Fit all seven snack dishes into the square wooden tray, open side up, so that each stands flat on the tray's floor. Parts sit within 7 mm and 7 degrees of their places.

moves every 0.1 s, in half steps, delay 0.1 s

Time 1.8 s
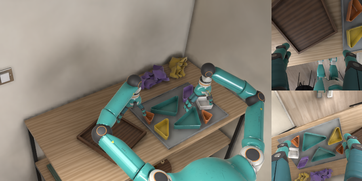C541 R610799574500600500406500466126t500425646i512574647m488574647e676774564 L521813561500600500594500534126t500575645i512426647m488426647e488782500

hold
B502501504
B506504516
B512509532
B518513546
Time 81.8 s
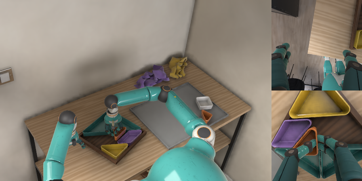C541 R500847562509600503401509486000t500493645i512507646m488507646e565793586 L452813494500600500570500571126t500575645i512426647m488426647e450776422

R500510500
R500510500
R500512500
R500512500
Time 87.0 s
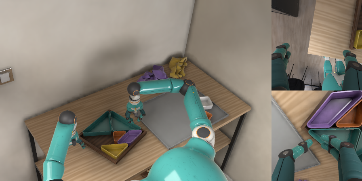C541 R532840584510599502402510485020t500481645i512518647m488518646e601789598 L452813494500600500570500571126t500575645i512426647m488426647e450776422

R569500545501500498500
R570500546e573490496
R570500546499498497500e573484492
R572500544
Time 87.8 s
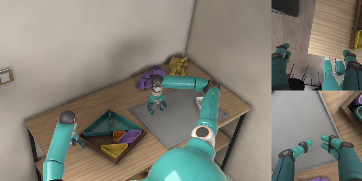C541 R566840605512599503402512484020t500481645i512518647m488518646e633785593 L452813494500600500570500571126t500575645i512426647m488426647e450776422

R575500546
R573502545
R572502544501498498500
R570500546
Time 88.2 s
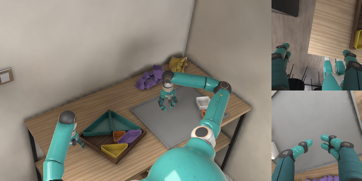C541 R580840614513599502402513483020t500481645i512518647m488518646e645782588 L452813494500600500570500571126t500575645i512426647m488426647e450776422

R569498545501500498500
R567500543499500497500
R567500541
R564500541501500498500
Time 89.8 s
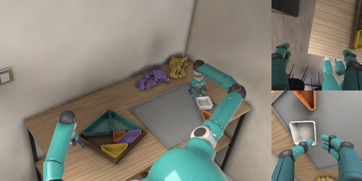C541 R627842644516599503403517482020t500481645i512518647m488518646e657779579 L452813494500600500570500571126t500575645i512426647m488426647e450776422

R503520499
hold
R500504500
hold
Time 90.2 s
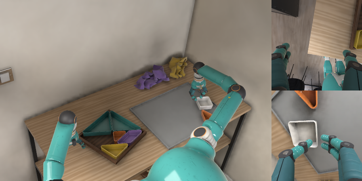C541 R628846644517599503403517482020t500481645i512518647m488518646e657779579 L452813494500600500570500571126t500575645i512426647m488426647e450776422

hold
R500504500
R499510497500498500500
R501516498
R503520499501500498500
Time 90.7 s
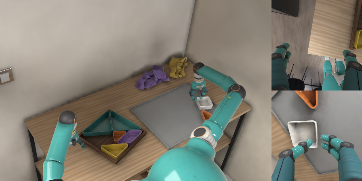C541 R628847644517599503403517481020t500481645i512518647m488518646e657779579 L452813494500600500570500571126t500575645i512426647m488426647e450776422

R504522501
R504524501
R504522501
R504520501
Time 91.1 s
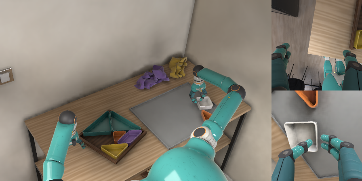C541 R629853644517598503403518481020t500481645i512518647m488518646e656780580 L452813494500600500570500571126t500575645i512426647m488426647e450776422

R503516499
R502512501
hold
hold
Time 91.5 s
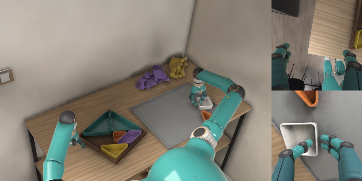C541 R629855644517598503403518481020t500481645i512518647m488518646e656780580 L452813494500600500570500571126t500575645i512426647m488426647e450776422

hold
Rt500505500i500495500m500495500
hold
Ri500495500
Rt500505500i500495500m500495500
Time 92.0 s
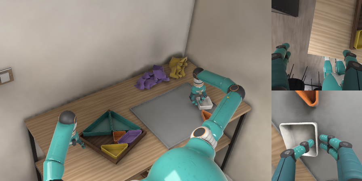C541 R629855644517598503403518481011t500486645i512513647m488513646e656780580 L452813494500600500570500571126t500575645i512426647m488426647e450776422

Rt500505500i500495500m500495500
Ri500495500m500495500
Rt500505500i500495500m500495500
Rt500505500i500495500m500495500
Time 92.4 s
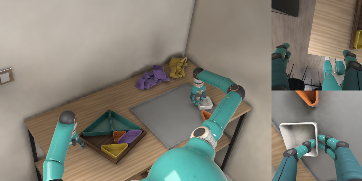C541 R629855644517598503403518481001t500490646i512509647m488509647e656780580 L452813494500600500570500571126t500575645i512426647m488426647e450776422

Rt500501499i500499499m500499499
Rt500510495i500491496m500491496
Rt500520488i500483491m500483491
Rt500527483i500478488m500478488
hold
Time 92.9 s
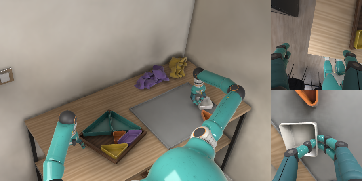C541 R629855644517598503403518481000t500492644i512507646m488507646e656780580 L452813494500600500570500571126t500575645i512426647m488426647e450776422

hold
Ri500479489
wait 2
R500490500
R500480500
R500474500
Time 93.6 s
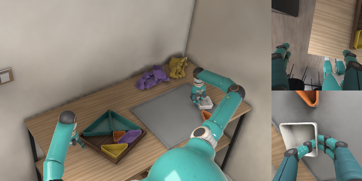C541 R630853644517598503403518481000t500492644i512507646m488507646e656780579 L452813494500600500570500571126t500575645i512426647m488426647e450776422

R498470499
R498464499
R498460499
R492458497
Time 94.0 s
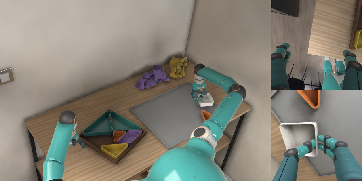C541 R629846644517598503403517481000t500492644i512507646m488507646e657778578 L452813494500600500570500571126t500575645i512426647m488426647e450776422

R484460492
R470470484
R458480476
R450490471
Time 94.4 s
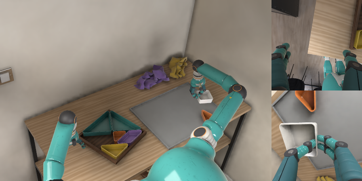C541 R623839641517598503403518481000t500492644i512507646m488507646e657778578 L452813494500600500570500571126t500575645i512426647m488426647e450776422

R444496469
R442500465
R440502464
R441502462
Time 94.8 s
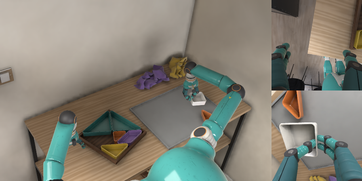C541 R610839633517598504403518481000t500492644i512507646m488507646e655779580 L452813494500600500570500571126t500575645i512426647m488426647e450776422

R439500461
R435498460
R432498461
R432498461e468508522
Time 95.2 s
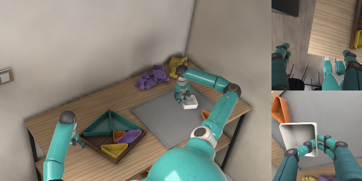C541 R596839625517598504403518481000t500492644i512507646m488507646e650781584 L452813494500600500570500571126t500575645i512426647m488426647e450776422

R432496461
R428496460
R427500458498502499500
R426500459
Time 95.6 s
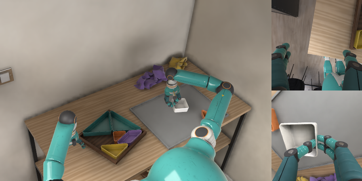C541 R580839616518598503403518482000t500492644i512507646m488507646e641783590 L452813494500600500570500571126t500575645i512426647m488426647e450775422

R423500460
R424498458e438508523
R426498456e436502519
R424498455
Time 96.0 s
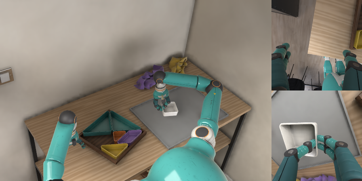C541 R564839606518598503403518482000t500492644i512507646m488507646e627786595 L452813494500600500570500571126t500575645i512426647m488426647e450775422

R424500455
R421502456
R421502456
R424500455
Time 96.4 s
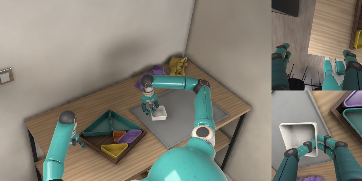C541 R546839597518598503403518482000t500492644i512507646m488507646e610788598 L452813494500600500570500571126t500575645i512426647m488426647e450775422

R428498456500502500500
R428500456e424498494
R426500456e424480487
R426498459e425482483
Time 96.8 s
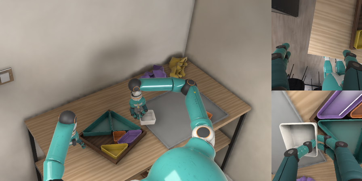C541 R530839587518598503403518483000t500492644i512507646m488507646e593787597 L452813494500600500570500571126t500575645i512426647m488426647e450775422

R428498460e426494481
R432500461e430500479
R432496461
R432496461
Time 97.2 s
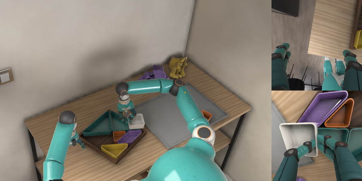C541 R514839578518598503403518483000t500492644i512507646m488507646e577787592 L452813494500600500570500571126t500575645i512426647m488426647e450776422

R436502463
R437502464
R442502465
R444500464
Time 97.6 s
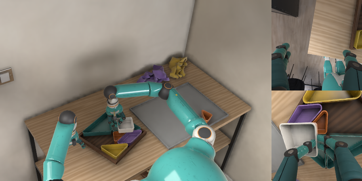C541 R500839570518598502403518483000t500492644i512507646m488507646e563788584 L452813494500600500570500571126t500575645i512426647m488426647e450776422

R446498466502502501500
R449498468
R451498472
R456500475e462492460
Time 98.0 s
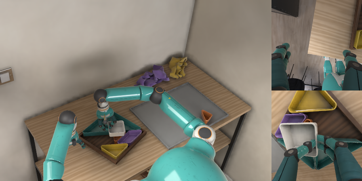C541 R489839563518598503403518484000t500492644i512507646m488507646e552788575 L452813494500600500570500571126t500575645i512426647m488426647e450776422

R461500476
R463498477
R465500481500500500500
R470504484
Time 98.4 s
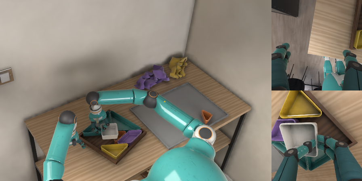C541 R480839558518598503403518484000t500492644i512507646m488507646e544788566 L452813494500600500570500571126t500575645i512426647m488426647e450776422

R476510486
R487516491
R497518498
R500512500
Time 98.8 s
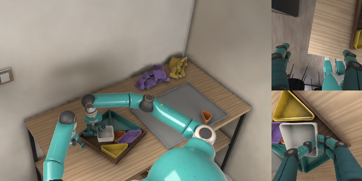C541 R477842556518598503403518484000t500492644i512507646m488507646e541790562 L452813494500600500570500571126t500575645i512426647m488426647e450776422

hold
hold
R500500500
R501502503
R501506503498500499500
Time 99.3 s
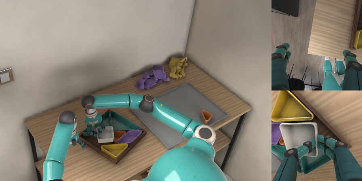C541 R477843556518598503403518484000t500492644i512507646m488507646e541790563 L452813494500600500570500571126t500575645i512426647m488426647e450776422

R501508503
R499510502499502497500
R499512502
R500512500
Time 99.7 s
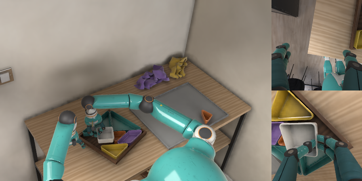C541 R477845557519598502403519485000t500492644i512507646m488507646e540792562 L452813494500600500570500571126t500575645i512426647m488426647e450776422

R500510500
R500508500
R500510500
R500510500
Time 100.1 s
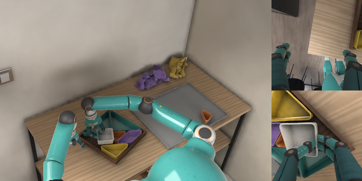C541 R477848557519598502403519485000t500492644i512507646m488507646e540793562 L452813494500600500570500571126t500575645i512426647m488426647e450776422

R501510498
R501510498
R500510500
R500510500
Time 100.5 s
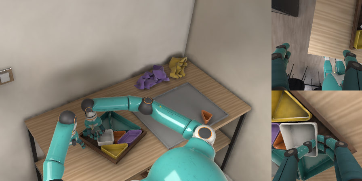C541 R477850557519598502403519485000t500492644i512507646m488507646e540795562 L452813494500600500570500571126t500575645i512426647m488426647e450776422

R500510500
R500510500
R500508500
R500508500
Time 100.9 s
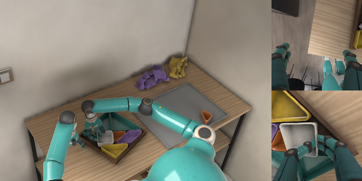C541 R477853557519598502403519485000t500492644i512507646m488507646e540796563 L452813494500600500570500571126t500575645i512426647m488426647e450776422

R500508500
R500506500
R502504501
hold
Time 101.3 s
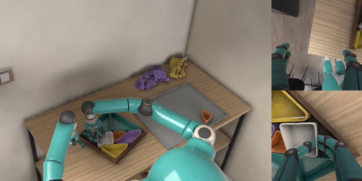C541 R477854557519598502403519485000t500492644i512507646m488507646e540797563 L452813494500600500570500571126t500575645i512426647m488426647e450776422

R500502500
hold
R501502498
R501502498
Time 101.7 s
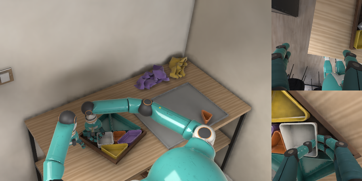C541 R477855557519598502403519485000t500492644i512507646m488507646e540797563 L452813494500600500570500571126t500575645i512426647m488426647e450776422

hold
R500502500
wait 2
Rt500514493i500489495m500489495
Rt500499500i500499500m500499500
Rt500499500i500501500m500501500
Rt500498500i500503500m500503500
Rt500497500i500504500m500504500
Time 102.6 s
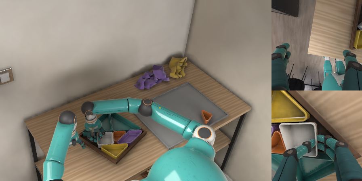C541 R477855557519598502403519485003t500489645i512509646m488509646e540797563 L452813494500600500570500571126t500575645i512426647m488426647e450776422

Rt500492500i500509500m500509500
Rt500492500i500509500
R500500500
Ri500503500
